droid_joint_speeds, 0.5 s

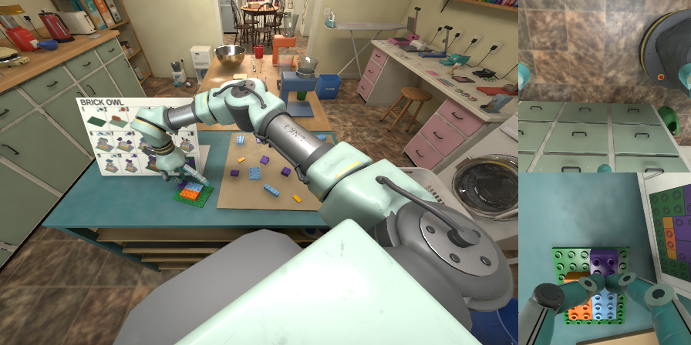R joints 92 4 -109 64 -105 87 -69, 580 -3 919, 0 0 -100, 19 -98 0, 68, tips 0 -8 147, 7 5 147, -95 55 130. L joints 105 80 -85 118 -128 134 -101, 358 429 1095, 0 0 -100, 0 -100 0, 142, tips 0 82 147, 71 -41 147, -71 -41 147. Torso joints 402. Base. Head -32 50. Camera 91 -38 1432, 54 -34 -77, -53 -85 0

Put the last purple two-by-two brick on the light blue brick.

[0.11, 0.07, 0.02, 0.16, 0.02, 0.06, 0.04, 0.52, 0.000, 0.000, 0.000, 0.000, 0.000, 0.000, 0.000, 0.000, 0.000, 0.00, 0.00, 0.00, 0.00, 0.00, 0.00, 0.00, 0.00, 0.000, 0.000, 0.000, 0.000, 0.000, 0.000, 0.000, 0.000, 0.000, 0.000, 0.000, 0.000, 0.000, 0.00, 0.00]
